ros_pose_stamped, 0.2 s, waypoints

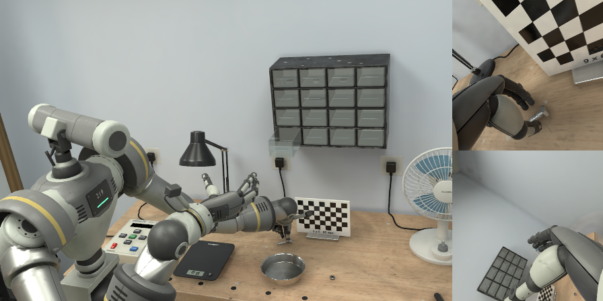R 485 -38 618, -25 96 16, 96 26 -10, 81, tips 13 -10 103, 18 89 104, 3 89 105, -11 90 102, -24 88 86. L 402 630 27, 2 -3 -100, 52 -85 4, 25, tips 13 -20 104, 20 -58 105, 6 -58 105, -8 -34 56, -18 -33 50. Camera 831 -867 1055, -36 85 -39, 93 34 -11
right_pose: {position: {x: 0.4848, y: -0.0383, z: 0.6182}, orientation: {x: -0.421, y: -0.492, z: -0.437, w: 0.624}}
right_gripper: {position: 0.0806}
right_thumb: {thumb_x: 0.0126, thumb_y: -0.0103, thumb_z: 0.1033}
right_index: {index_x: 0.0177, index_y: 0.0890, index_z: 0.1043}
right_middle: {middle_x: 0.0033, middle_y: 0.0895, middle_z: 0.1053}
right_ring: {ring_x: -0.0105, ring_y: 0.0899, ring_z: 0.1022}
right_little: {little_x: -0.0237, little_y: 0.0878, little_z: 0.0858}
left_pose: {position: {x: 0.4023, y: 0.6297, z: 0.0274}, orientation: {x: 0.963, y: 0.269, z: 0.005, w: 0.017}}
left_gripper: {position: 0.0248}
left_thumb: {thumb_x: 0.0127, thumb_y: -0.0204, thumb_z: 0.1045}
left_index: {index_x: 0.0196, index_y: -0.0577, index_z: 0.1051}
left_middle: {middle_x: 0.0055, middle_y: -0.0580, middle_z: 0.1048}
left_ring: {ring_x: -0.0083, ring_y: -0.0338, ring_z: 0.0556}
left_little: {little_x: -0.0177, little_y: -0.0327, little_z: 0.0501}

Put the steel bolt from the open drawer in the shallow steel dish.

right_pose: {position: {x: 0.4849, y: -0.0382, z: 0.6182}, orientation: {x: -0.421, y: -0.492, z: -0.437, w: 0.624}}
left_pose: {position: {x: 0.4012, y: 0.6293, z: 0.0238}, orientation: {x: 0.966, y: 0.257, z: 0.005, w: 0.017}}
left_gripper: {position: 0.0245}
left_thumb: {thumb_x: 0.0127, thumb_y: -0.0207, thumb_z: 0.1037}
left_index: {index_x: 0.0196, index_y: -0.0578, index_z: 0.1051}
left_middle: {middle_x: 0.0055, middle_y: -0.0573, middle_z: 0.1048}
left_ring: {ring_x: -0.0083, ring_y: -0.0338, ring_z: 0.0557}
left_little: {little_x: -0.0173, little_y: -0.0327, little_z: 0.0498}
